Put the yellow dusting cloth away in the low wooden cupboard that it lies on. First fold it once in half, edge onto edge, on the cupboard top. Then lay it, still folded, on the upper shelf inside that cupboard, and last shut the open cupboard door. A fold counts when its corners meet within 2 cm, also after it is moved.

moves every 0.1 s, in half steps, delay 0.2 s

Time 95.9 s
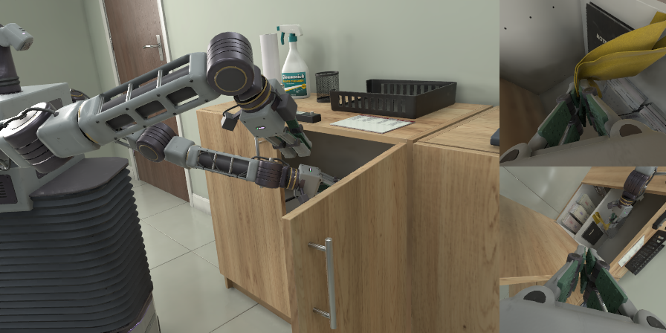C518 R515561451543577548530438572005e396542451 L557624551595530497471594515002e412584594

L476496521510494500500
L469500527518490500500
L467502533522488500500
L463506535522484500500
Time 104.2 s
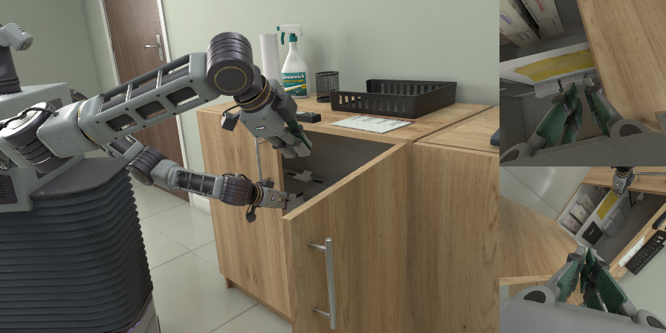C518 R514561451543577548530438572005e396542451 L513635566563546563429503570014e401606597

hold
L498496504
hold
hold
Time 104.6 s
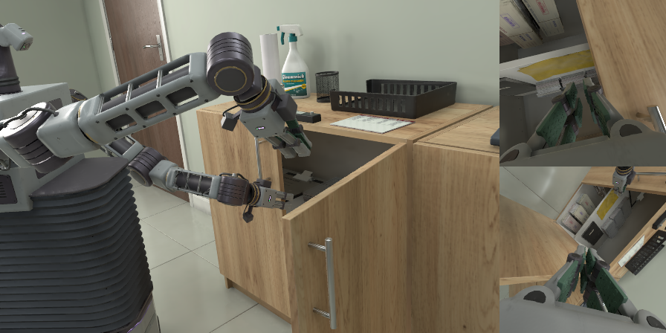C518 R515561451543577548530438572005e396542451 L512634565563546563429503570014e401606597

hold
hold
L500498502
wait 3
R498494488496510496500 L476492489498506498507
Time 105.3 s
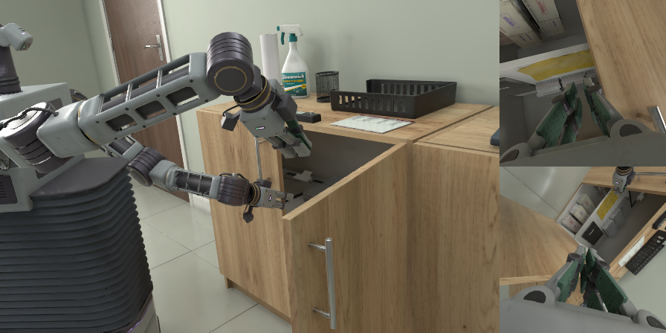C518 R515561451543577548530438572005e396542451 L512634565563546563429503570014e401606597

R503492472492520496500 L452488479494512494500
R503490462490526496500 L441484475494514492511
R509488460488528494500 L434482477494516492500
R511490456486532494500 L428484478492518492508
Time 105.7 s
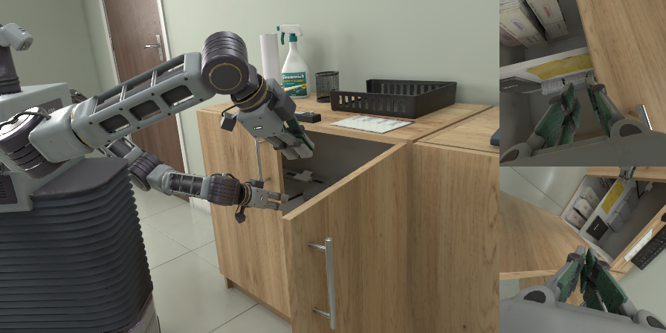C518 R516560446550577539537440571005e392543445 L504632561569545557434507575028e396614602

R511492456486532494500 L430484488490520492500e463546553
R509492456488530492500 L432482499488520494507e463542561
R511494456488530492500 L434482509486522494500e459540567
R511500452488532494500 L434482515484524494507e454538573
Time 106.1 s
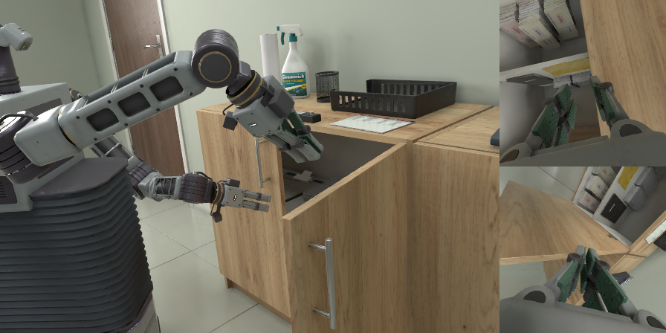C518 R519559436560578519550445567005e388544440 L490629558579545543446516583043e387625614

R515504450488530494500 L432480521484526494500e452532581
R515512444488530494500 L429478522484526494500e448526585
R517518442488530494500 L446482517488520496500e461514563
R517524440488528494500 L474490509494508498500
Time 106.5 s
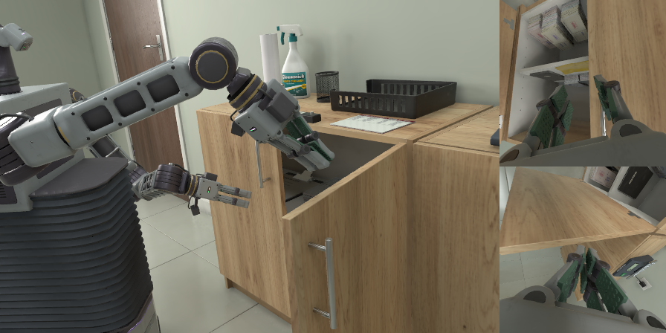C518 R522561424566576498562448558005e388543439 L475626561587545521464528589050e376632632

R519530438488528494500
R517532436488528496500
R513532456490522496500
R504536486
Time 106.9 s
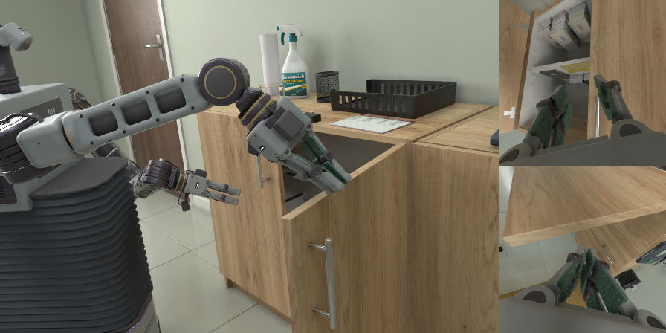C518 R526567412566572481570449550005e390544442 L472625562588544517467530590050e374633635

R498538504
R494536506
R488524510
R478508516
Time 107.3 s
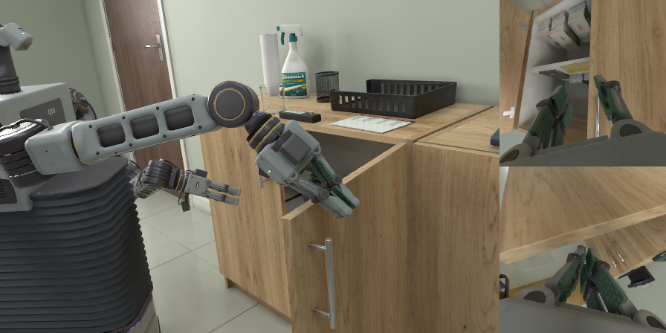C518 R527575409566571474573450547005e391547443 L472625562588544517467530589050e374633635

R470496521500498502500
R463496527
R457496535502496504500
R447496543502496506500
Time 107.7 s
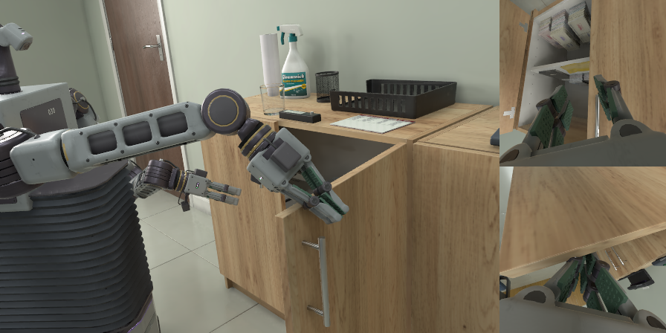C518 R523577412565571474573450547005e386549437 L472625562588544517467530589050e374633635

R441494553502494506500
R435494563504494506500
R434496573504492506500
R436496577502490508500
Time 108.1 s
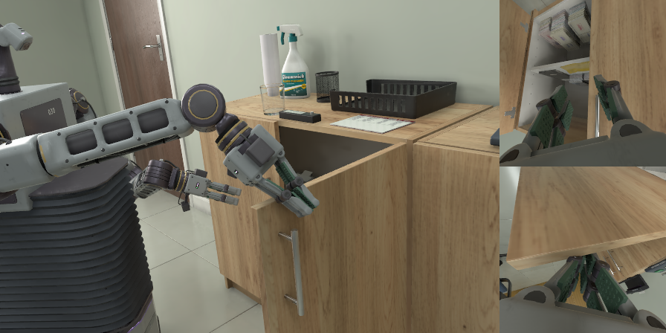C518 R510577423564574477573452549005e374550426 L472625562588544517467530589050e374633635

R440496581502490508500
R446494585504490508500
R450496589504488508500
R454496593502488508500e500494500
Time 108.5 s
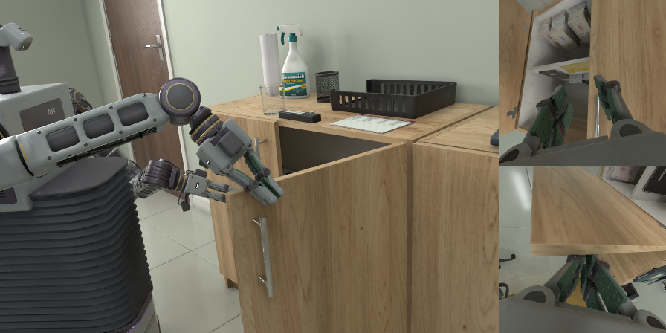C518 R498577438562576482572455553005e368550422 L472625562588544517467530589050e374633635

R460496595502486508500e506490504
R468496595502486508500
R472496593502486506500
R476496595500484504500
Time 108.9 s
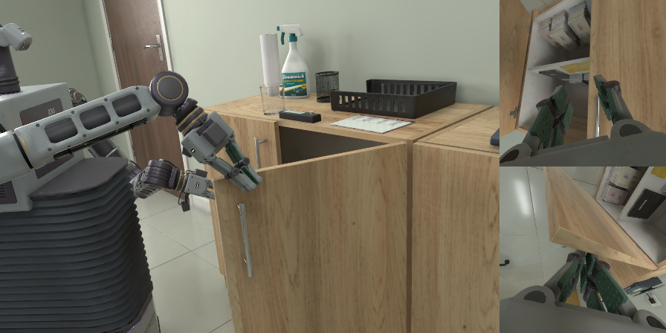C518 R489577457559580489569458559005e365549420 L472625562588544517467530589050e374633635

R482496594500484500500
R486498594500484498500
R492498592500486498500
R496496596500486498500
